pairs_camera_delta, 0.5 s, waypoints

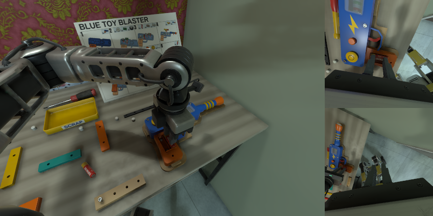R 322 -31 164, 0 71 71, 89 32 -32, 15. L 22 79 378, 0 71 71, 45 63 -63, 22. Base. Head 12 45. Camera 381, 0 -71 -71

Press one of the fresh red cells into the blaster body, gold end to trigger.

L: position x=+0 y=+4 z=+4 rotation rx=+0.0 ry=+0.0 rz=+0.0 | base forward=+0 left=+0 turn_left=+0.0
